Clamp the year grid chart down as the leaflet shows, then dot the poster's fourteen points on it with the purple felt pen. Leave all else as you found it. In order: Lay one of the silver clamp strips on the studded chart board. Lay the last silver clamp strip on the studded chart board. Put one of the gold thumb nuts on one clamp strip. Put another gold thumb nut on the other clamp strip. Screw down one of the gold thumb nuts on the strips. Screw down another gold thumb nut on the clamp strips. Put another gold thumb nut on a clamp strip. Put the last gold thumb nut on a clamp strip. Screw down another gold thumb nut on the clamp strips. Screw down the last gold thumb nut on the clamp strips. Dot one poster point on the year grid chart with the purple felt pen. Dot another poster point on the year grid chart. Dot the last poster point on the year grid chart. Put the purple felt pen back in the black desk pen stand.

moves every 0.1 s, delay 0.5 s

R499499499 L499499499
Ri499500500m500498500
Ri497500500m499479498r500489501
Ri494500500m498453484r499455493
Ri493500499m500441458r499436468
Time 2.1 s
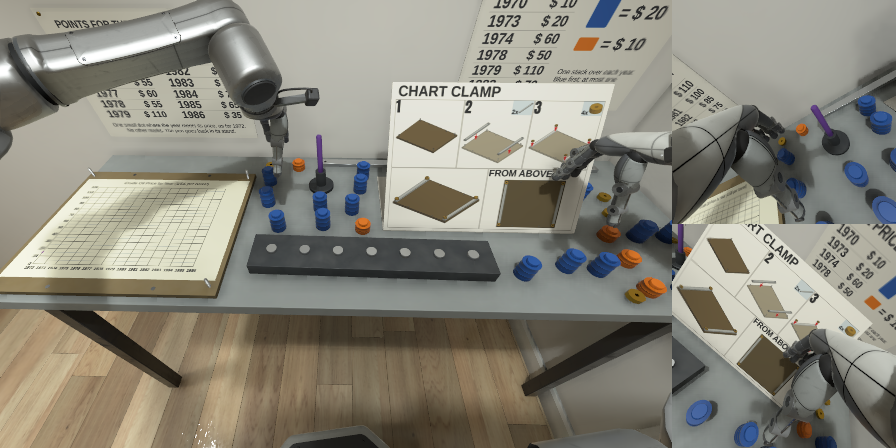C548 R609586346500600500488500599104t509490633i525612635m507613635r489613631e646513244 L470589381500600500512500401104t509510633i525388635m506387635r489387631e395535315

Rm501457453r500445443
Rm502481466r501474448
Rr501494475
Rm500499493r501499493
Rm500500495r501500497
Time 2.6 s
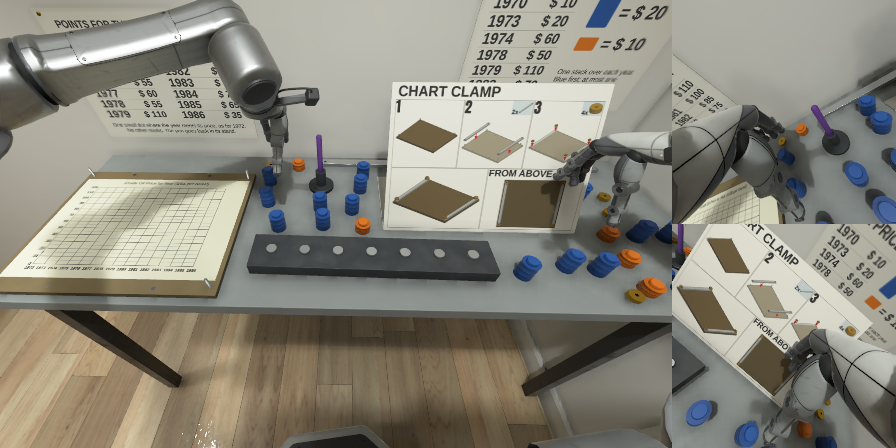C548 R609586346500600500488500599089t509490633i521612635m505578627r488584630e646513244 L470589381500600500512500401104t509510633i525388635m506387635r489387631e395535315

hold
Rr500501498
Li498500500m499509500r500503500
Li496500500m499532493r499527500
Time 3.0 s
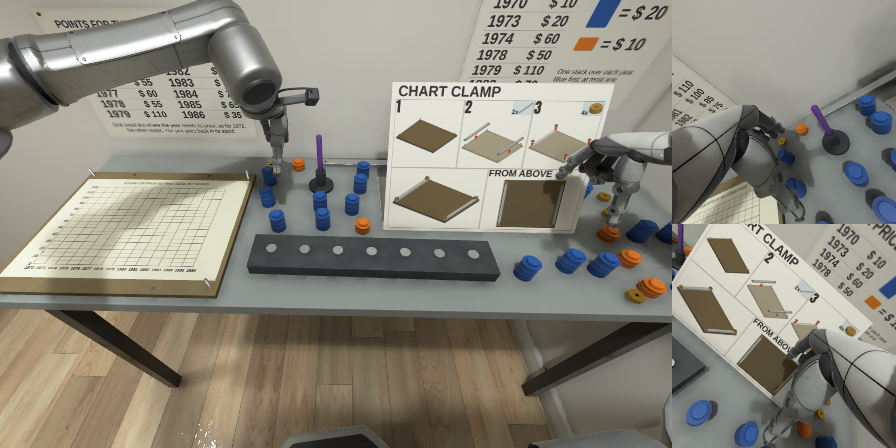C548 R609586346500600500488500599073t509490633i517612634m507547585r489543575e646513244 L470589381500600500512500401104t509510633i525388635m506387635r489387631e395535315

Li493500500m499556471r499558481
Li493500500m501552453r500563454
Lm501532454r501540446
Lr502514462
hold
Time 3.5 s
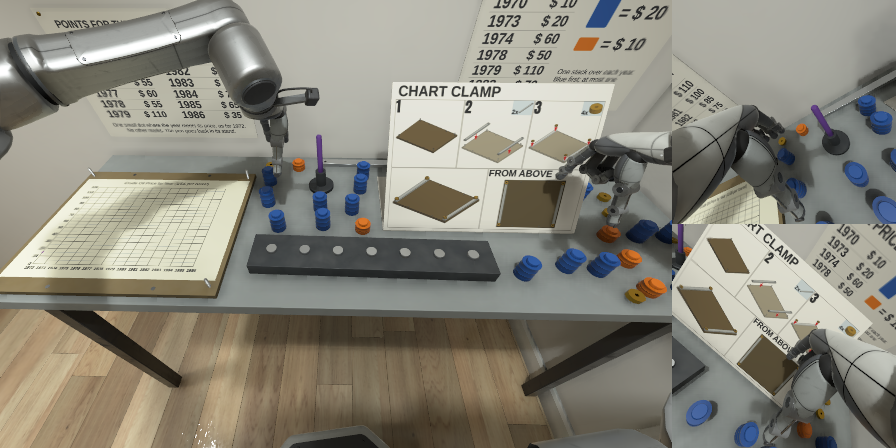C548 R609586346500600500488500599074t509490633i517612634m507547581r489543571e646513244 L470589381500600500512500401104t509510633i525388635m506389635r489387631e395535315

Lm500501497r501501493
Lr500500495
Lr500499497
hold
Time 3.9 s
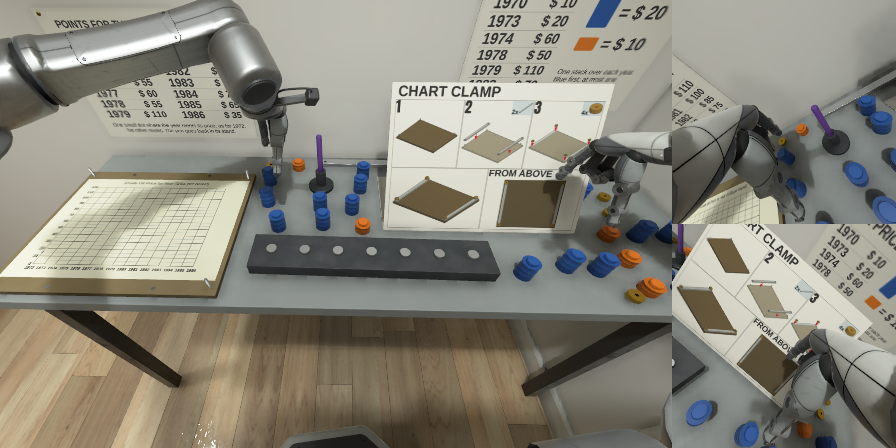C548 R609586346500600500488500599074t509490633i517612634m507547581r489543571e646513244 L470589381500600500512500401075t509510633i517388634m506450591r488455590e395535315

hold
hold
hold
hold
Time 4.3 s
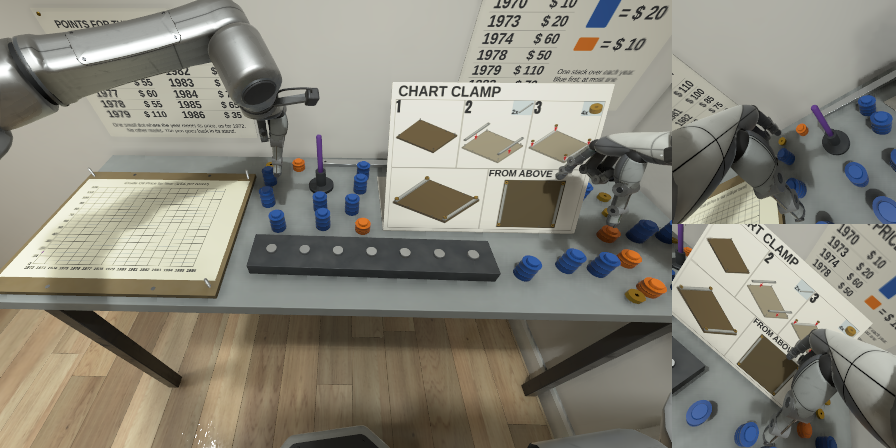C548 R609586346500600500488500599074t509490633i517612634m507547581r489543571e646513244 L470589381500600500512500401073t509510633i516388634m506453581r490457572e395535315

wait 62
R495493502 L500493494
R489486505 L501485488
R480477511 L501473479
R472469516 L502464472
R468464518 L503459468
R466462519 L503460469
R466462519 L502474480
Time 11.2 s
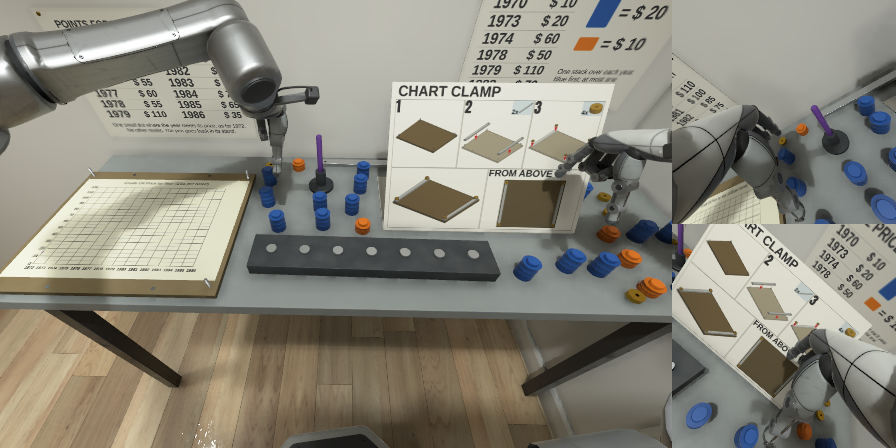C548 R608585346500600500488500599074t509490633i517612634m507547581r489543571e646514245 L470588380500600500512500401073t509510633i516388634m506453581r489456572e395535315

R467463520 L500488490
R466463520 L501482486
R466463520 L502470476
R467463517e483499546 L502470476
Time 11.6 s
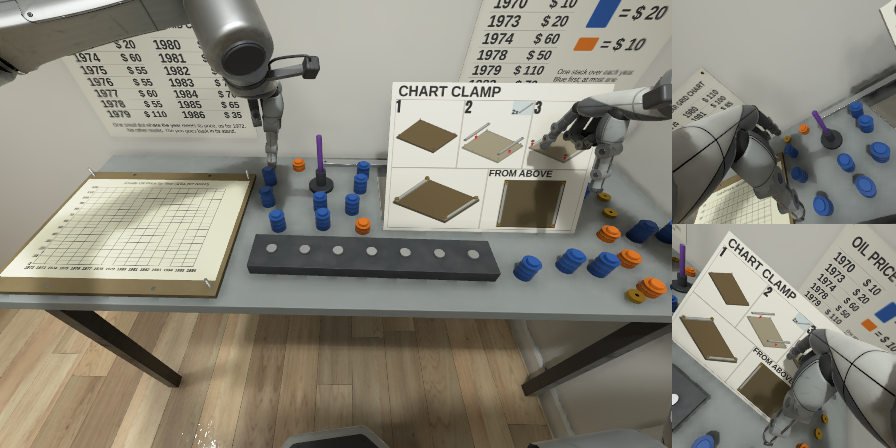C548 R596572354500600500488500599074t509490633i517612634m507547581r489543571e647516254 L472572369500600501512501401073t509510633i516388634m506453581r489456572e393526312

R469465516 L501479483
R476473513 L500489491
R484483509
R492492504
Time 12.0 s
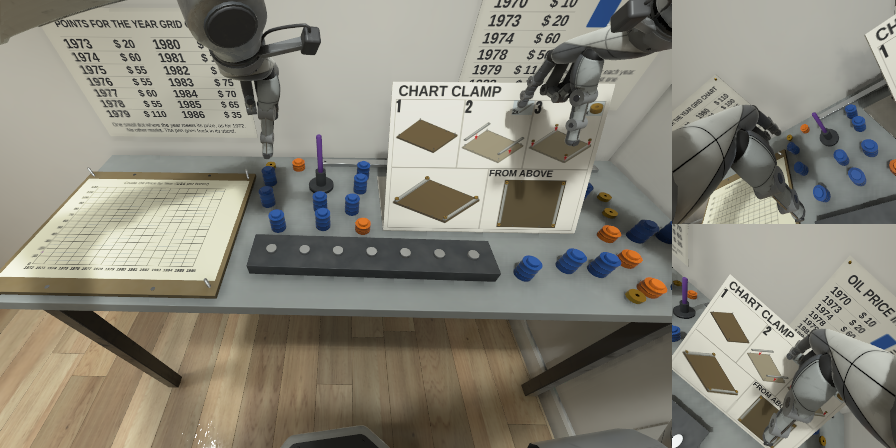C548 R582556362500600499488501599074t509490633i517612634m507547581r489543571e644520271 L472563362500600500512500401073t509510633i516388634m506453581r489456572e392521310

hold
hold
hold
hold
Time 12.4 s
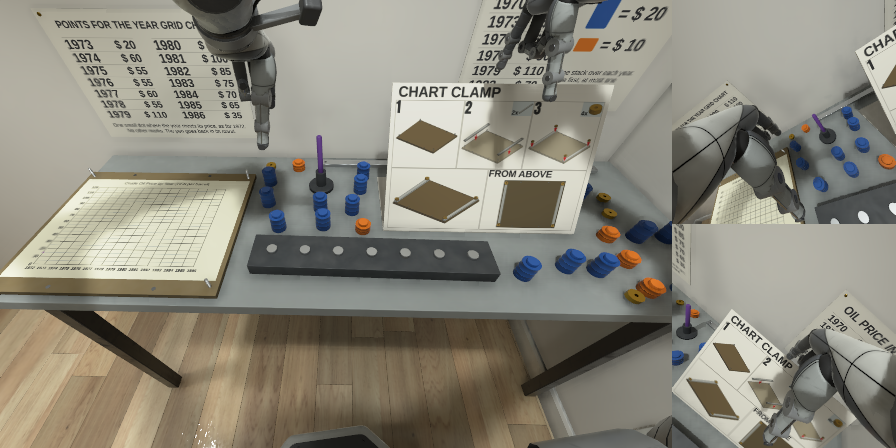C548 R571544369500600499488501599074t509490633i517612634m507547581r489543571e638519288 L473556356500600500512500401073t509510633i516388634m506453581r489456572e392515308

hold
R499498498 L498499499
hold
R498498498
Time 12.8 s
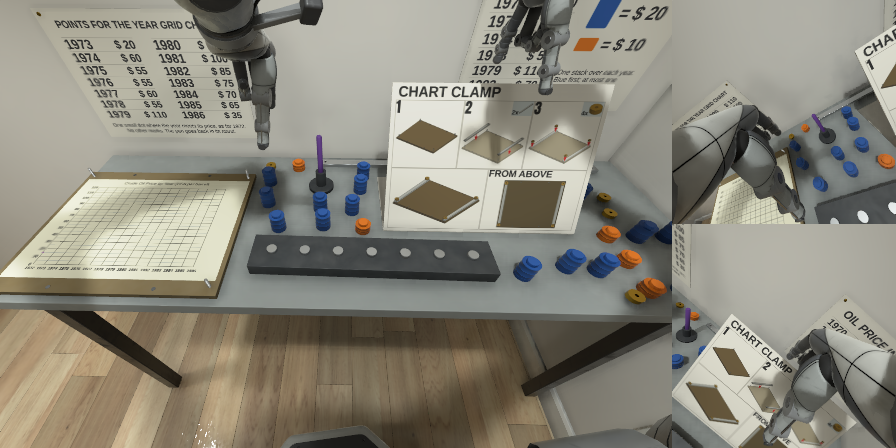C548 R570543370500600500488500599074t509490633i517612634m507547581r489543571e636519291 L473556356500600500512500401073t509510633i516388634m506453581r489456572e392515308

hold
hold
hold
hold
L499499498
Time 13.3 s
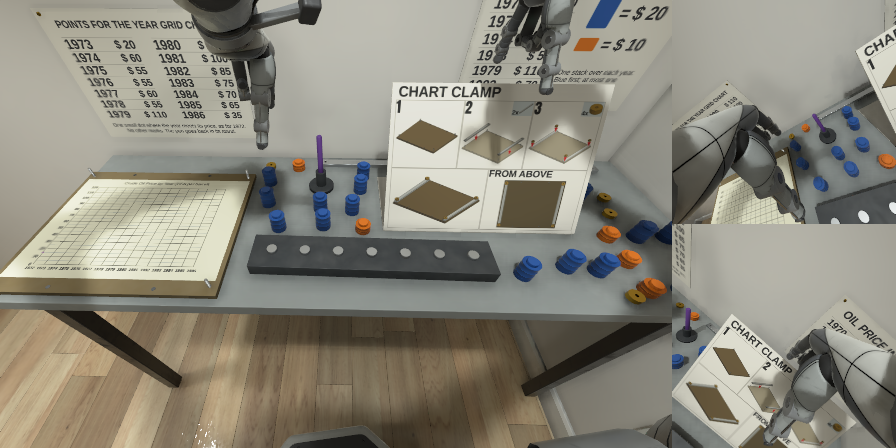C548 R570543370500600500488500599074t509490633i517612634m507547581r489543571e636519291 L473556356500600500512500401073t509510633i516388634m506453581r489456572e392515308

R498499497500500501500
R494499495499501504500
R489500492498502509500
R483500489496504514500e502501496
R478499485493505519500e503500494
R474496482491507524500e504501493
R472492480488509528500e506503491
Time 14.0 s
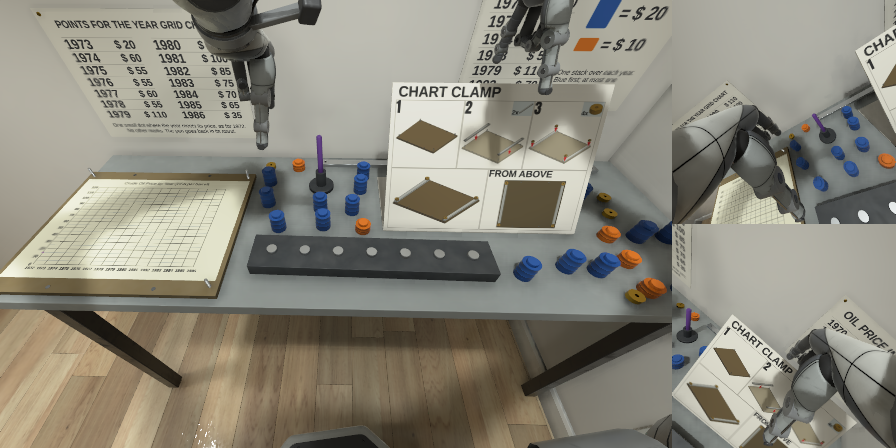C548 R570543369499600500488500599074t509490633i517612634m507547581r489543571e636519291 L473556356500600500512500401073t509510633i516388634m506453581r489456572e392515308

R470487478485512532500e506502489
R469481478481515536500e507502487
R471474479477518540500e507503486
R476467483472520543500e508504484
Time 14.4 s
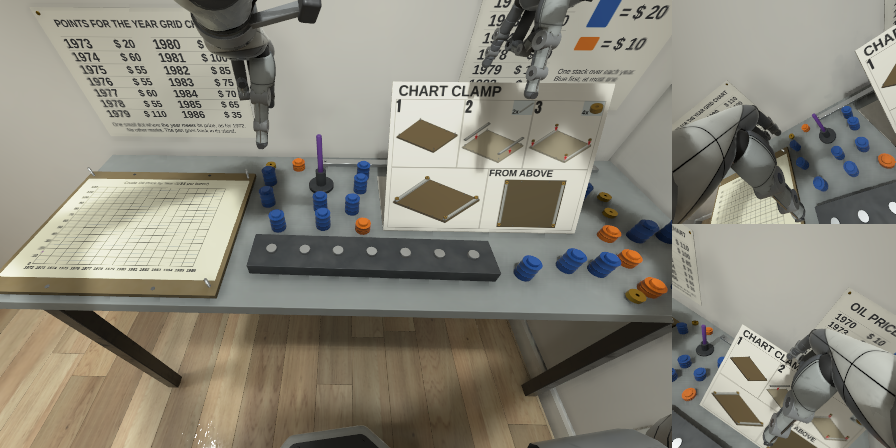C548 R562543365480598494493505600074t509490633i517612634m507547581r489543571e637519288 L473556356500600500512500401073t509510633i516388634m506453581r489456572e392515308

R482462489467523545500e507502483
R491458498463526547500e507501481
R502456507458528549500e507501479
R515459517454529550500e506500479
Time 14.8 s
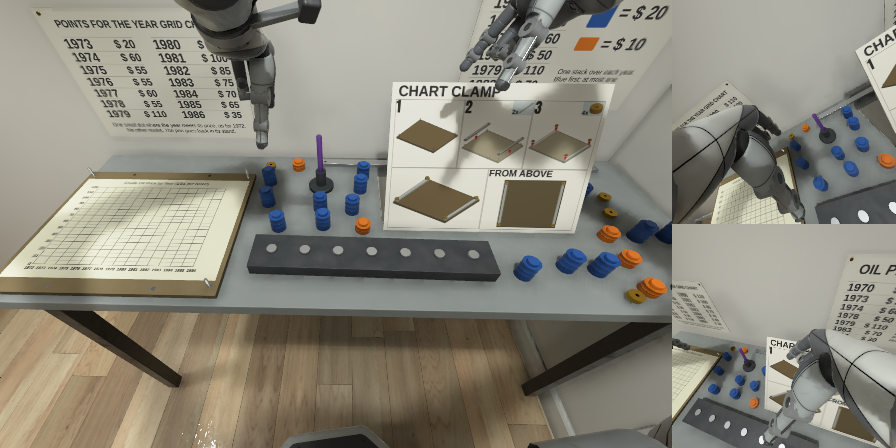C548 R548537356438576482504525597074t509490633i517612634m507547581r489543571e640519283 L473556356500600500512500401073t509510633i516388634m506453581r489456572e392515308

R528467527450530551500 L499499499
R540478534447531551500
R551493537445532552500
R559509536445532552500
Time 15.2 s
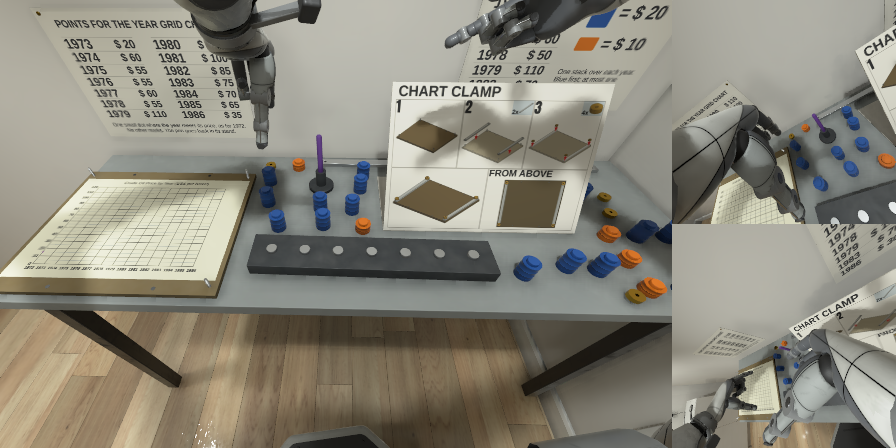C548 R539522352404525486505563577074t509490633i517612634m507547581r489543571e643520275 L473556356500600500512500401073t509510633i516388634m506453581r489456572e392515308

R565526532445533552500
R567541524446533551500
R566554514447534551500
R561563502450535549500
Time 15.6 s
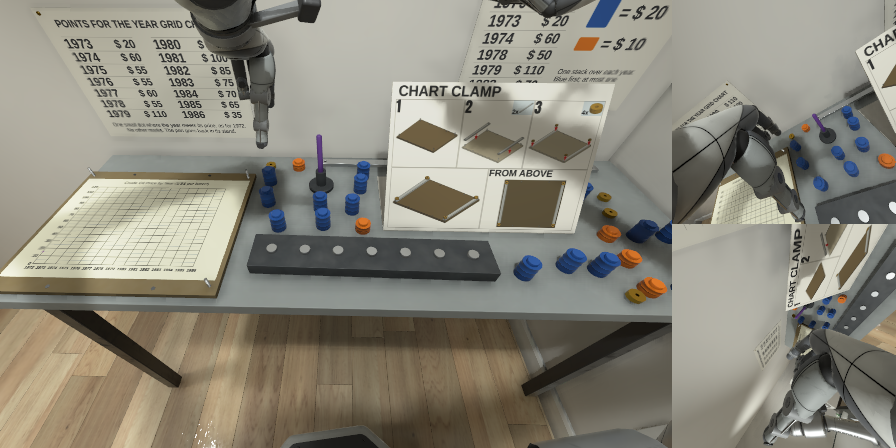C548 R551503365421458544461590517074t509490633i517612634m507547581r489543571e646519266 L473556356500600500512500401073t509510633i516388634m506453581r489456572e392515308

R555568490453535546500
R548568479456535543500
R542567470459536540500
R536562462462535535500
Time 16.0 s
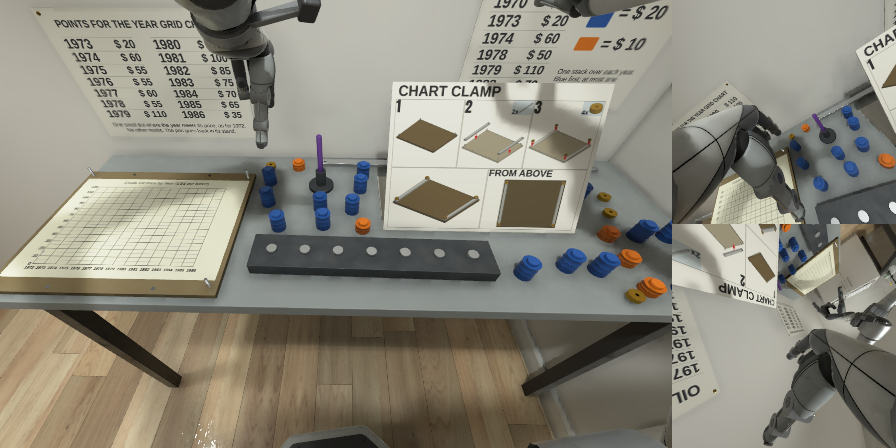C548 R580514381484482597408538492074t509490633i517612634m507547581r489543571e647517255 L473556356500600500512500401073t509510633i516388634m506453581r489456572e392515308

R531555458465534530500
R527547456469532525500
R522538456473529520500e497496487
R518530459476525515500
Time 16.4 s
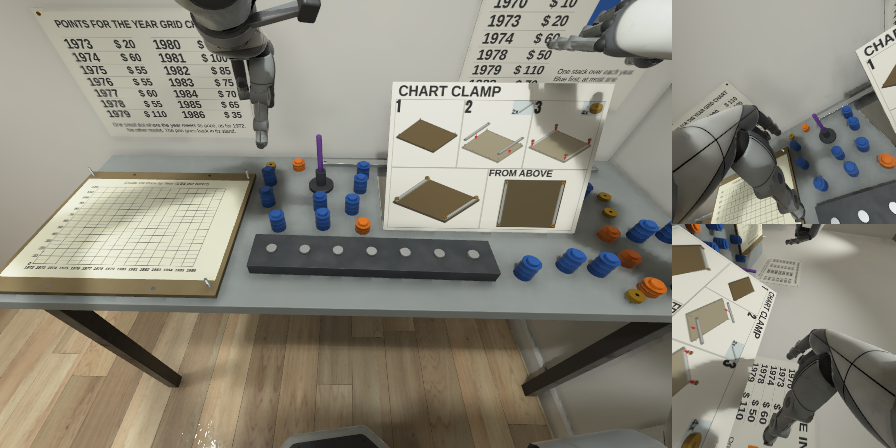C548 R606545379520553583409479535074t509490633i517612634m507547581r489543571e646515246 L473556356500600500512500401073t509510633i516388634m506453581r489456572e392515308

R514522464480521511500
R509516471485516508500
R505509480490511505500
R502504489495505502500
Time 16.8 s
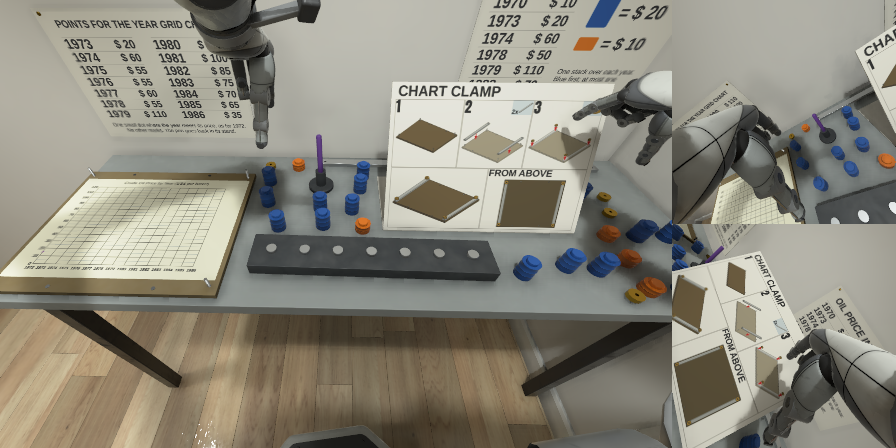C548 R620570361514593535451476584074t509490633i517612634m507547581r489543571e645511238 L473556356500600500512500401073t509510633i516388634m506453581r489456572e392515308

hold
R500499498499500500500
hold
hold
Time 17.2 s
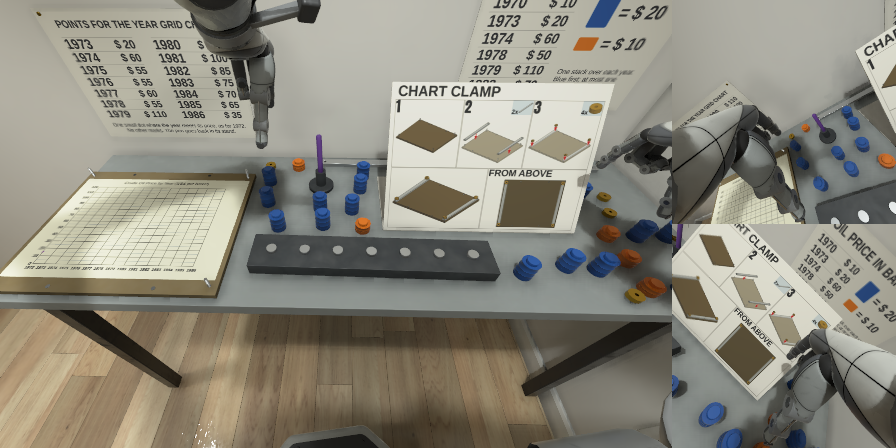C548 R626581345502600505483496598074t509490633i517612634m507547581r489543571e643509233 L473556356500600500512500401073t509510633i516388634m506453581r489456572e392515308

hold
hold
L500500498500500499500
L502501495498499496500
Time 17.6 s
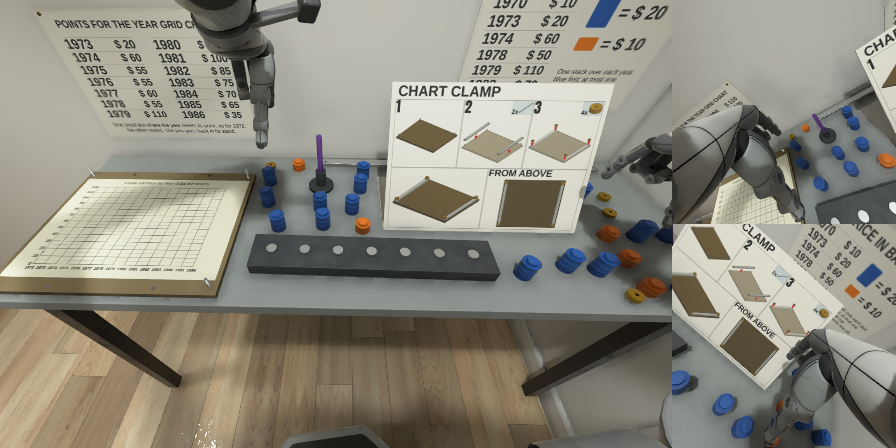C548 R626583342500600500488500599074t509490633i517612634m507547581r489543571e643508232 L473556356500600500512500401073t509510633i516388634m506453581r489456572e392515308

L506502491496498491500e496502498
L510503487494497486500e493499495
L513503482491495482500e490501494
L516501478488492477500e488504493
L519497475484490473500e484505491
L521491473480487468500e483504489
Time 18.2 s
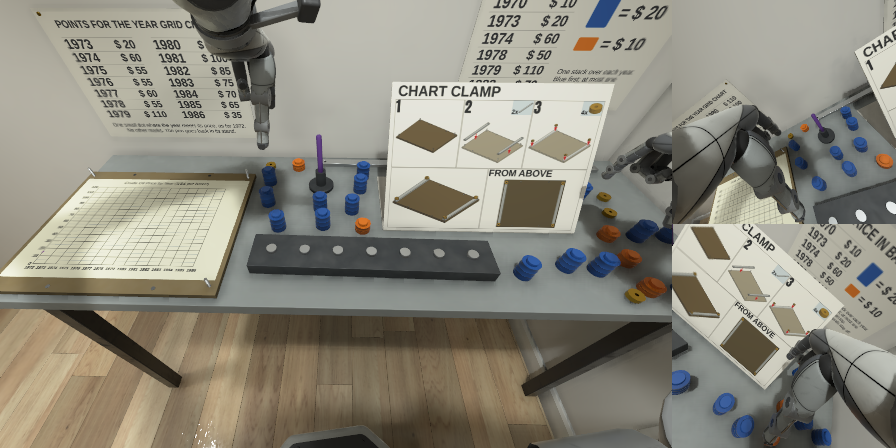C548 R626583342500600500488500599074t509490633i517612634m507547581r489543571e643508232 L473556356502600499513498401073t509510633i516388634m506453581r489456572e392516308

L523484472476483465500e481504487
R499499499 L522475474471478462500e480505485
L519465480466474460500e478506483
L514455489462470458500e477507482
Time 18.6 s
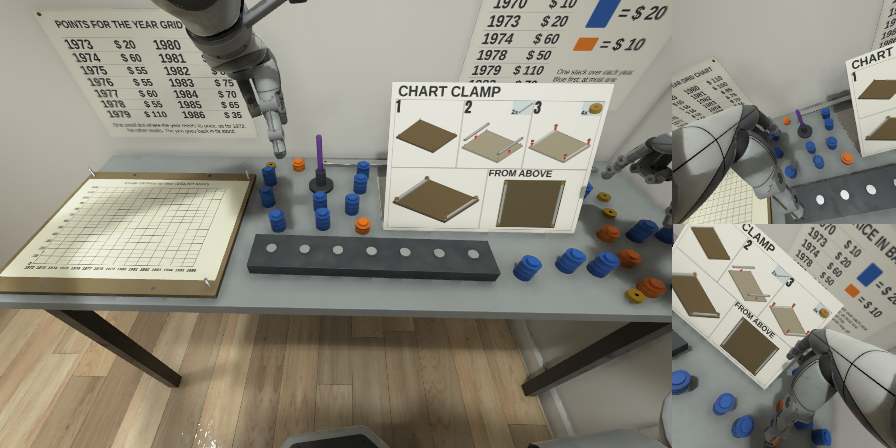C548 R626583342500600500488500599074t509490633i517612634m507547581r489543571e643508232 L481557348528595488518482403073t509510633i516388634m506453581r489456572e388516305

L506449500457466456500e476508480
L494445514452463455500e476508477
L481447529448462454500e476509476
L466453542445460454500e477509475
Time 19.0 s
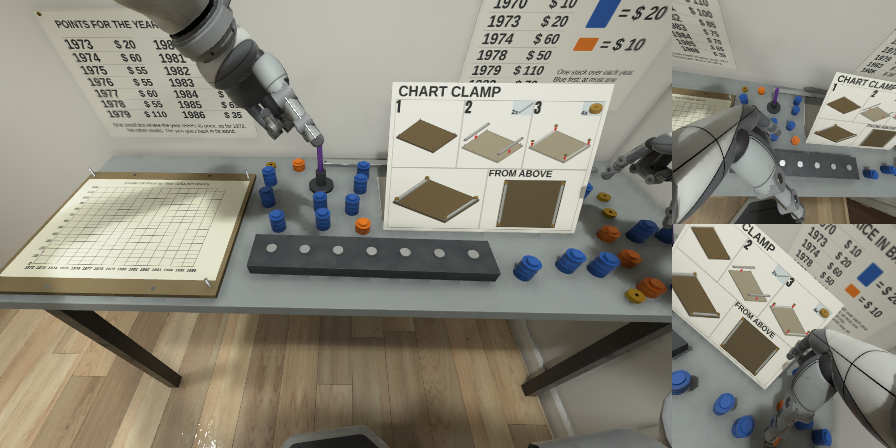C548 R626583342500600500488500599074t509490633i517612634m507547581r489543571e643508232 L493550337573563474522442421073t509510633i516388634m506453581r489456572e380517300

L451464552443459453500e478508474
L436479558442458452500e479508473
L423497559442457452500
L413516554443457452500
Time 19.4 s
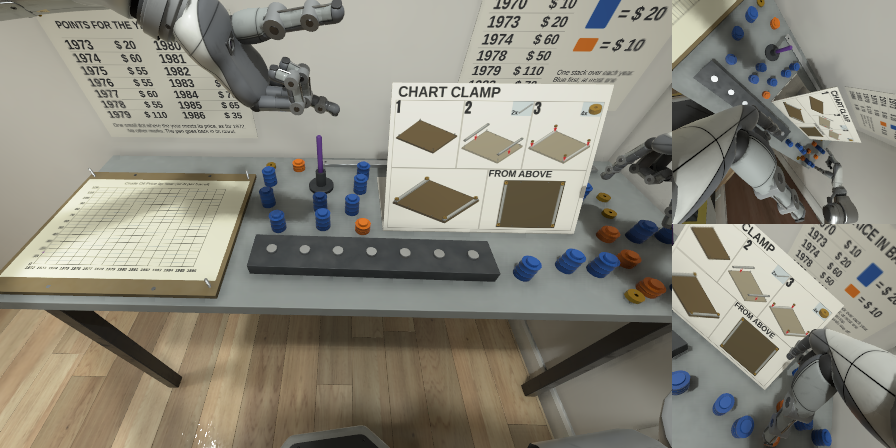C548 R626583342500600500488500599074t509490633i517612634m507547581r489543571e643508233 L497527338600496501497403478073t509510633i516388634m506453581r489456572e371518291

L408534543445456452500
L407547530448456453500
L409557515452455456500e487505473
L414564501455455459500e489505475
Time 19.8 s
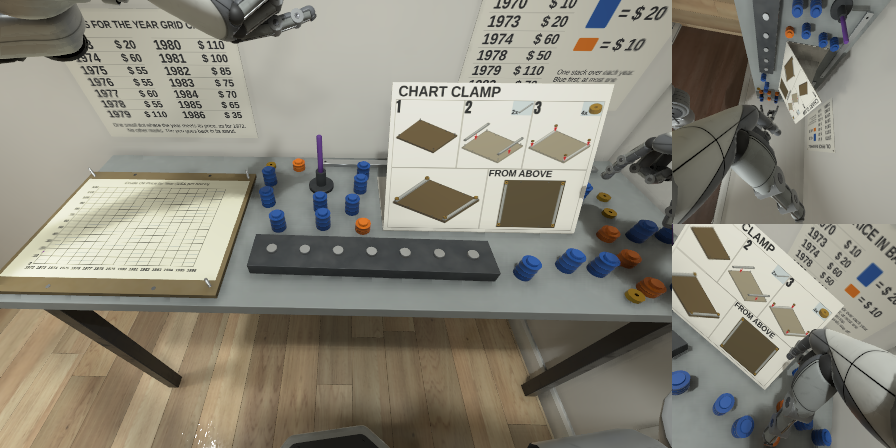C548 R627583342500600500488500599074t509490633i517612634m507547581r489543571e643508233 L477510362562470573431434531073t509510633i516388634m506453581r489456572e362519280

L423567487459457463500e491503476
L432565476464458467500e493500477
L443560468467460472500
L453553464471464476500
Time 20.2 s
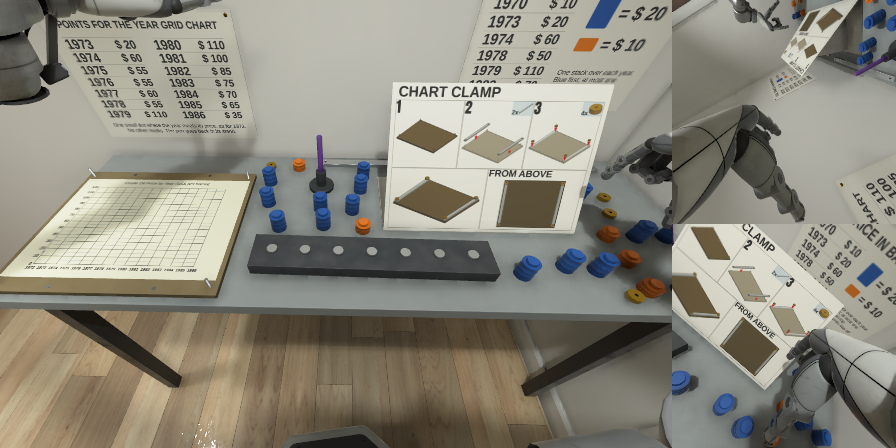C548 R627583342500600500488500599074t509490633i517612634m507547581r489543571e643508233 L437525383499525597401513496073t509510633i516388634m506453581r489456572e356521267

L462547462475468481500
L471538464479472485500
L479529469482477489500
L485521475486483492500
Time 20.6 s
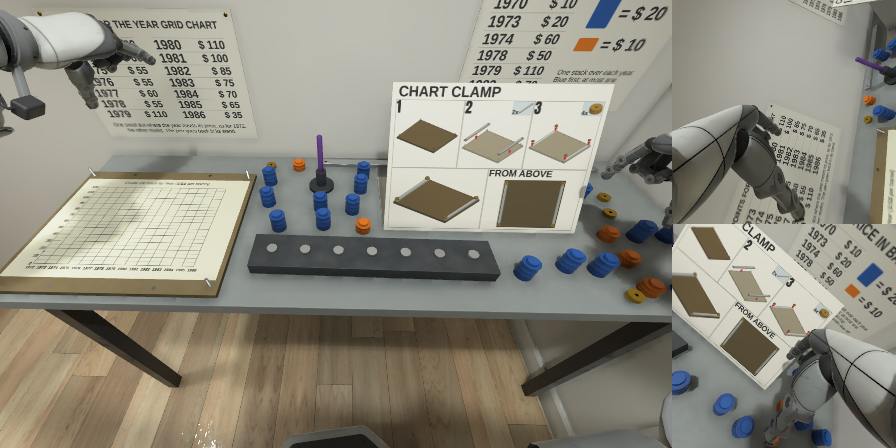C548 R627583342500600500488500599074t509490633i517612634m507547581r489543571e643508233 L404555377481581555443537426073t509510633i516388634m506453581r489456572e352522256

L491514482491489495500
L496506490496494498500
hold
L500499499499500500500
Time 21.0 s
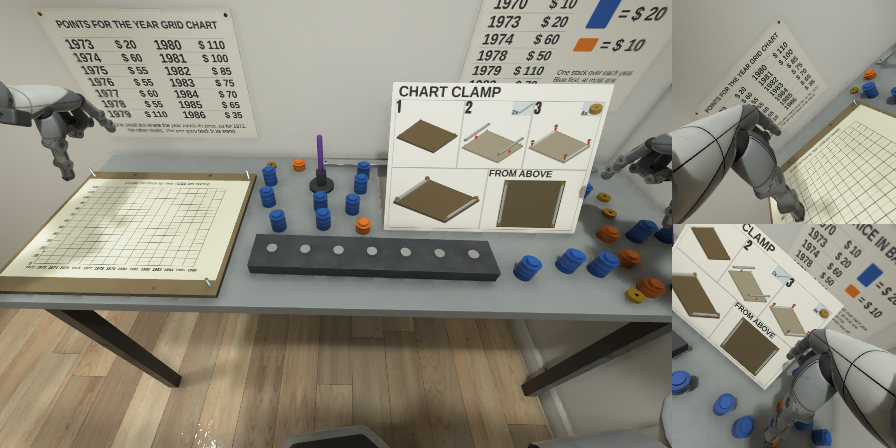C548 R627583342500600500488500599074t509490633i517612634m507547581r489543571e643508233 L388576361493599515493514401073t509510633i516388634m506453581r489456572e350522248

hold
hold
hold
hold
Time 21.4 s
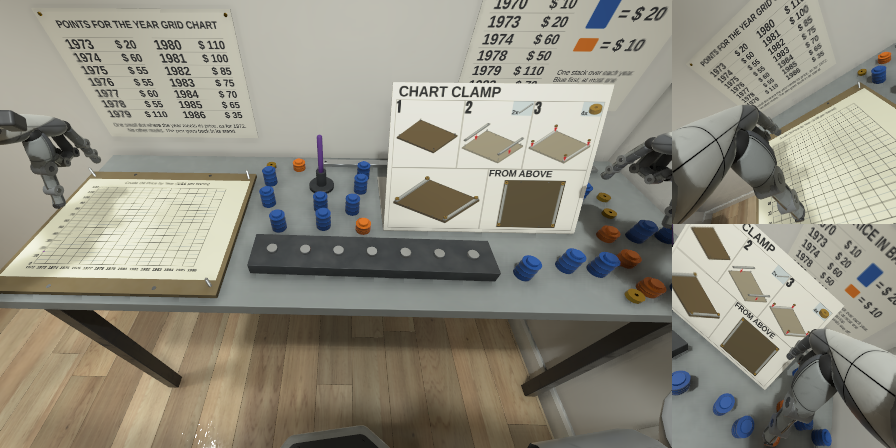C548 R627583342500600500488500599074t509490633i517612634m507547581r489543571e643508233 L384583353500600501512501401073t509510633i516388634m506453581r489456572e349522246

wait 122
R501500500t500502501i499498501
R505501503500501501500t501506501i499491502
R512504508500502504500i500490502
R523508517500502507500t501508500
R533512524499503510500t501508500i500496499
R534514531499504511500t501505499i500494499
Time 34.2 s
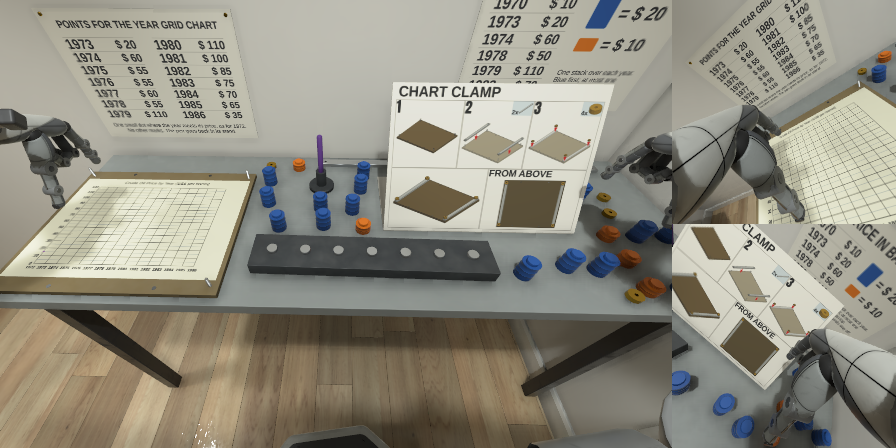C548 R627583342500600500488500599074t509490633i517612634m507547581r489543571e643508233 L384583353500600500512500401073t509510633i516388634m506453581r489456572e349522246

R531514536500504511500t501504499i500492499
R522513542500504511500i500496500
R512512545500503510500t501504500i500497499
R504511548500503509500t501504500 L499500499
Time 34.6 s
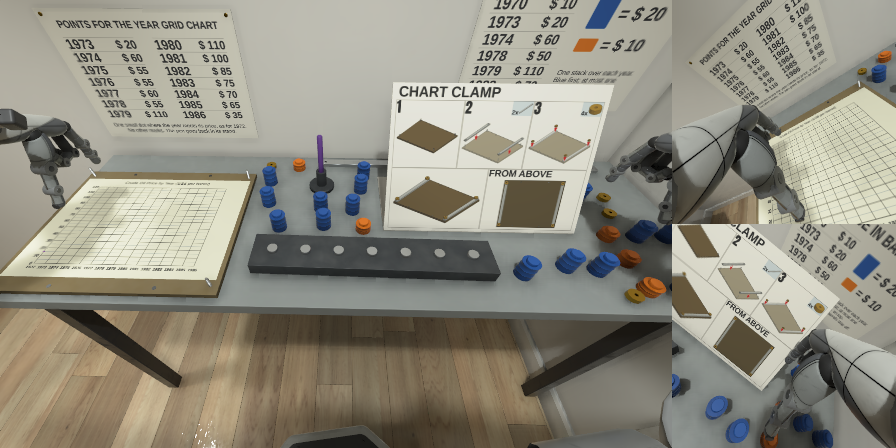C548 R632585346494600500490500599062t510496635i516603636m507547581r489543571e645510237 L384583353500600500512500401073t509510633i516388634m506453581r489456572e350522247

R499510548500502508500t501504499
R497510548500502507500t500507500i500492500m500500499r500500499
R496510548501502507500t500501500i500499500r501500500e487522552
R495511544501502506500t500500499i500501500r501500500
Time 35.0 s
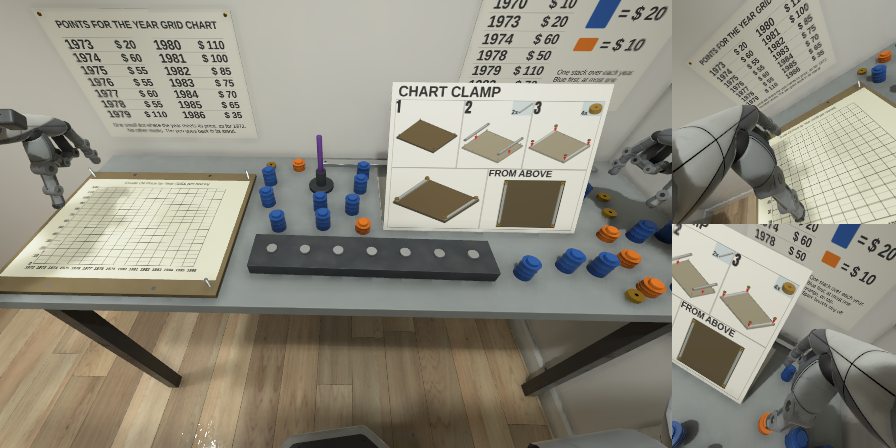C548 R643591362477597499495500600052t511503634i516595635m507547581r489543571e648518253 L383583353500600500512500401073t509510633i516388634m506453581r489456572e349522246

R494510540501502505500r500500501
R492511534500502503500m500500501r499500500
R490511529500501502500
R491509522
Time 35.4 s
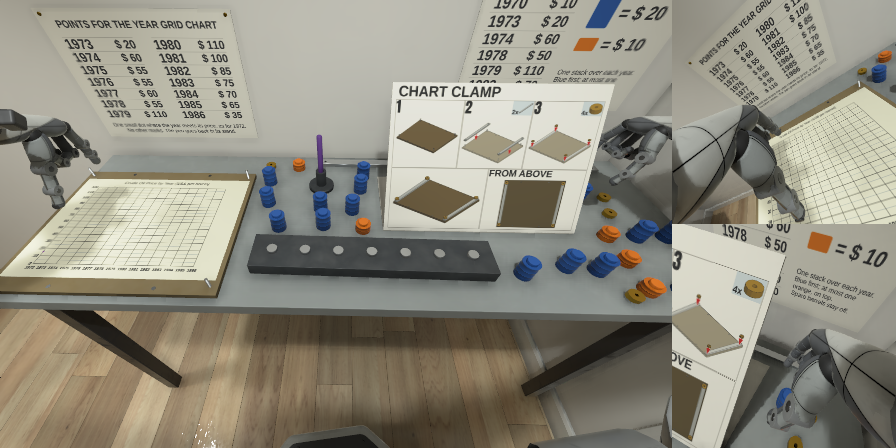C548 R643596383464593499497500600045t512508633i516592634m507547580r489543571e646528275 L383583353500600500512500401073t509510633i516388634m506453581r489456572e349522246

R493506516
R496502508
hold
hold
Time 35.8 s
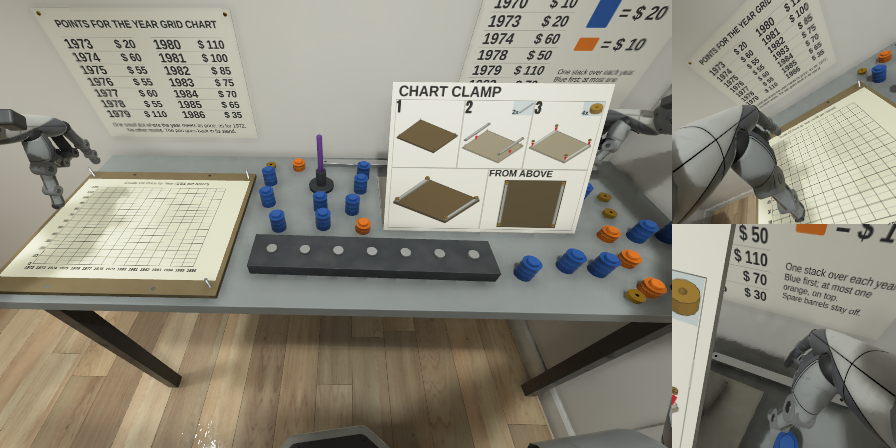C548 R641601400456590499499500600045t512509633i516593634m507547580r489543572e639537294 L383583352500600500512500401073t509510633i516388634m506453581r489456572e349522246

R500499498
hold
hold
hold
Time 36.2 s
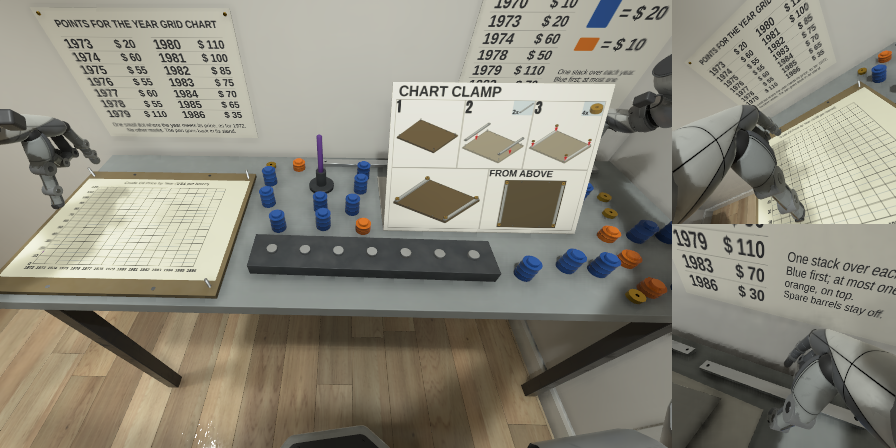C548 R638604408455589499500501600046t512508632i516593634m507547581r489543571e634542302 L384583352500600500512500401073t509510633i516388634m506453581r489456572e349522245

hold
hold
R500498499
hold
hold
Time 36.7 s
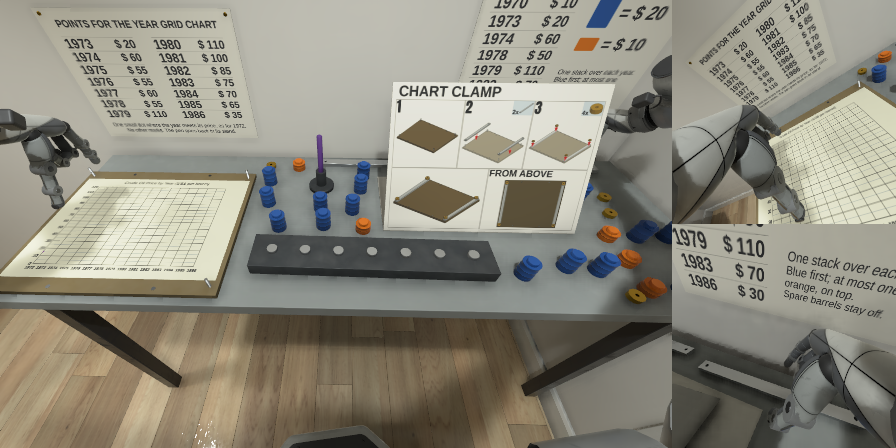C548 R638604408455589500500500600046t512508632i516593634m507547581r489543571e634542302 L384583352500600500512500401073t509510633i516388634m506453581r489456572e349522246

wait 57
R498507499
R496517499501500501500
R497529499
R498534499e494518510
R498529499
R499519499t501502498i500498498
R499509499t500504500i500496500m500500499
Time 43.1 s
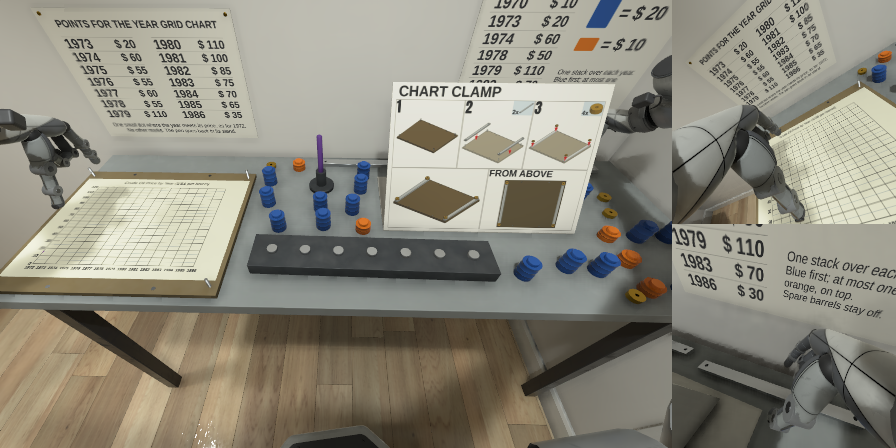C548 R638605408455589500500500600046t512508632i516593634m507547581r489543571e634543302 L384583352500600500512500401073t509510633i516388634m506453581r489456572e349522246

Rt501511500i501490500m500500497r500500498
R499504500t501519498i501483498m500500496r500500497
R499506500t501520497i501484497r500500497
R498506500t501521496i501485496m500500497r500500497
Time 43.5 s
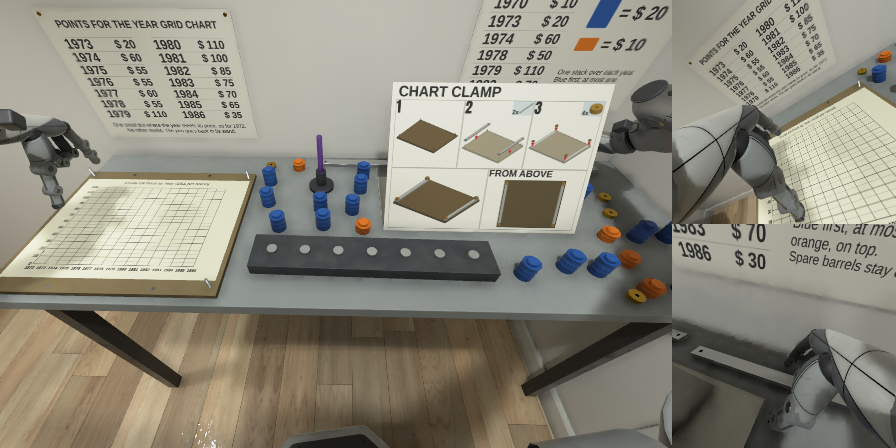C548 R637618408454589500500500600046t512508632i516593634m507547581r489543571e633549304 L383583352500600500512500401073t509510633i516388634m506453581r489456572e349522245

R497505499t500511498i501494498m500500497r500500497
R497505499t499507499i501496499m500500497r500500497
R498505499t498501501i500500501m500500497r500501497
R497506499t498487498i499508492m500500506r500500505
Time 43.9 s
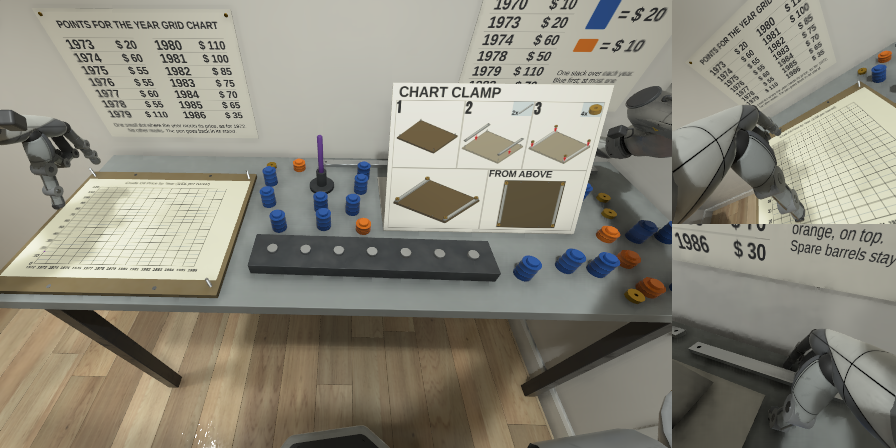C548 R637620408454589500500500600037t513512632i517584634m507547578r489543570e632551305 L384583353500600500512500401073t509510633i516388634m506453581r489456572e350522246

Rt499492492i498508491
Rt500494493i499505492
Rt500499496i499500499r500500502
Rt501505499
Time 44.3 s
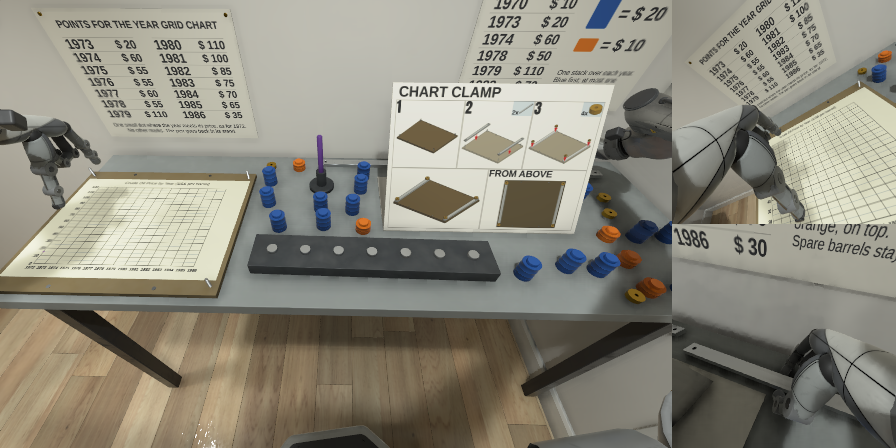C548 R637621408454589500500500600013t516530628i518572630m507547574r489543566e632551305 L384583353500600500512500401073t509510633i516388634m506453581r489456572e349522246

Rt501508500i500499502
Rt500502501
Rt499497502
hold
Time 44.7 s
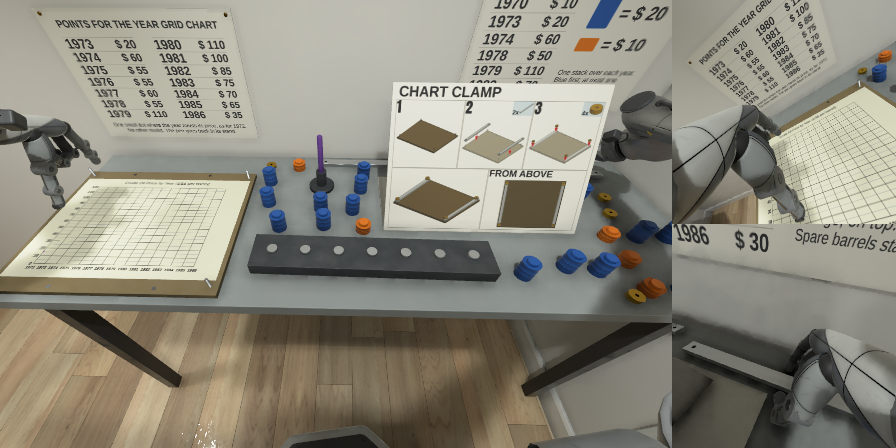C548 R636622408454589500500500600022t516525621i517578622m507547580r489543570e632552305 L384583353500600500512500401073t509510633i516388634m506453581r489456572e349522246

Rt500500501i500498500
Rt501504500i501495500
hold
Rt501505500i501495500
